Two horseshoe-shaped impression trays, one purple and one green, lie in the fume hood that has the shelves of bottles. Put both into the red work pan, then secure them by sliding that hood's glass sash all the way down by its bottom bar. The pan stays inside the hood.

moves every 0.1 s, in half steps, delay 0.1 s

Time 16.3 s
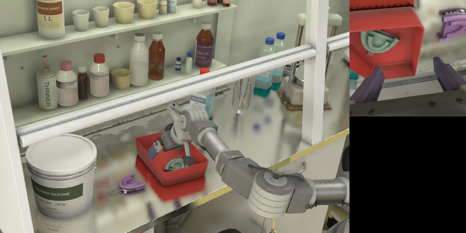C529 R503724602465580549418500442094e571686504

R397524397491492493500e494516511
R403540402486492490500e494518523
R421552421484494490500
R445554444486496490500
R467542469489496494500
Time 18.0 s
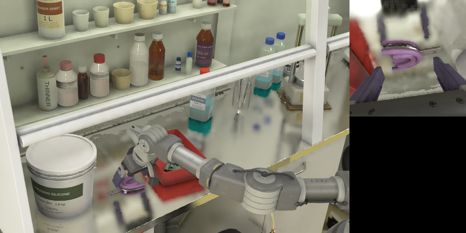C529 R480740588469587539422501437094e568693517

R497532505
R500516502
hold
R500500502500500502460
R500500500500500500460
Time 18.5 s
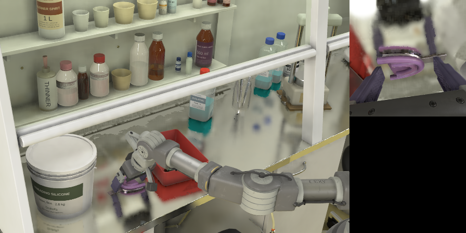C529 R479744589469587539423500437094e568695518

R500500500500500500460
hold
hold
hold
R502498500500500500460
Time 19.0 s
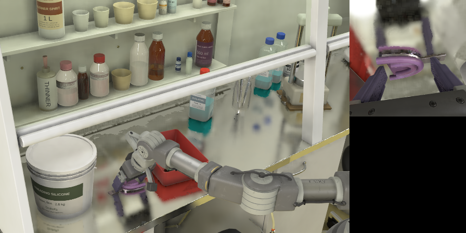C529 R479744589469587539422500437063e568694518

R500500500500500500460
R500498500500500500490
R500498500500500500490
R500498500500500500490
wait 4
R502500500
R502496500e501506496
R502476500502500502500e501500492
R502452500507500505500
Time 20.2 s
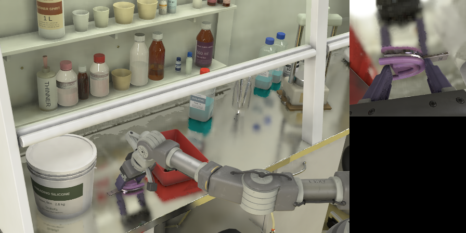C529 R479744589468587539422500437062e568695518

R500420498514500512500
R502398500521500517500
R513392516524496521500e516474437
R528398538525492520500
R546428572521486519500
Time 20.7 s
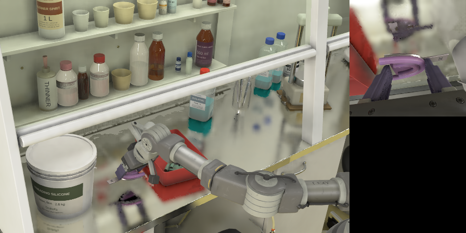C529 R480729590461580547423500436062e570690509

R560456598517482516500e504474489
R569484617512480510500e499474516
R572498624509478509500e493476535
R574502624507476505500e490476554
R574504622505476503500e489480569
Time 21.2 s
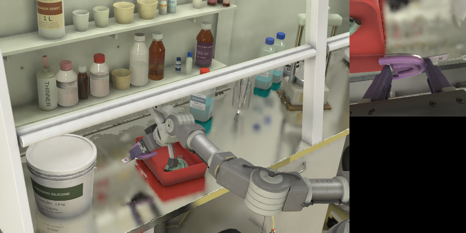C529 R491723608449571548432500427062e569685511

R574504622503476504500e487484585
R571504618502478502500
R563502603502480502500
R550502583500484502500
R533500554500488502500
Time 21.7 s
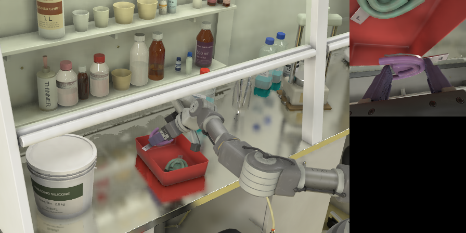C529 R504724629441570541443500418062e568682527

hold
hold
hold
hold
hold
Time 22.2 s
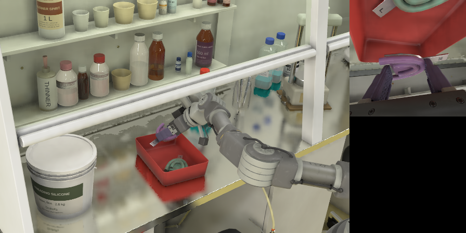C529 R507724634439569539446500416062e568682531

R502514500497500494500
R502530500492500487500
R502554500486500478500e498520529
R500570502483500472500e497528545
R500576500481500471500e498530551
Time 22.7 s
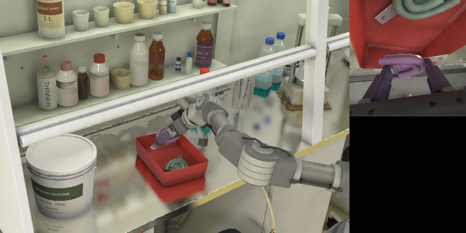C529 R507730634445576535446500416062e568684534

R502576502483500470500e500534549
R504566499486500476500
R502554500489500483515
R502536500
hold
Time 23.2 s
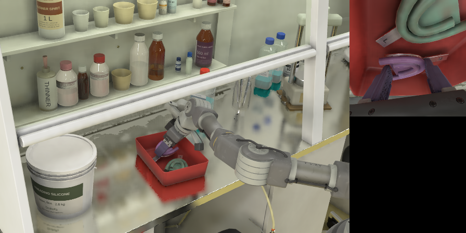C529 R507742634457586527446500416062e568689541

hold
hold
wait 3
R500486498505500505500
R500470498510500515500
R500438498516500524500
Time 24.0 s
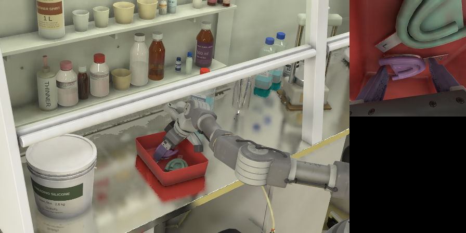C529 R507742634456585528446500416077e568689540

R503412495519500529500e499466445
R519396479519502529500e502458425
R536398456516506526500e507456402
R559420426508510513500e512454387
R578448403500512500500e519458378
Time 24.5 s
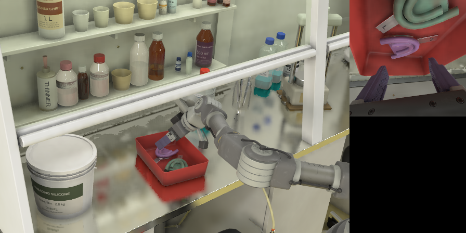C529 R510727631443574537445500416077e568681526

R592476388492514487500e525466377
R598490379487516482500e531470378
R602496377490516485500e540478370
R600492377497516494494e551486360
R597476381502516502500e562486356
